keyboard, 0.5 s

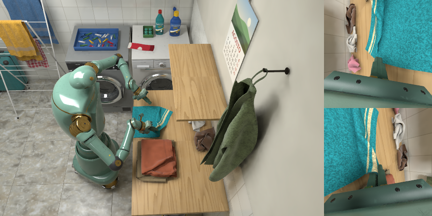R 5 1526 957, 76 62 19, 62 -78 6, 3. L -48 1521 1206, 70 64 -32, -62 77 19, 0. Base. Camera 2450, 3 80 60, 100 -3 0

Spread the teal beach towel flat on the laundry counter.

R> a22 f14 s2 x2 L> a24 f18 k2 l3
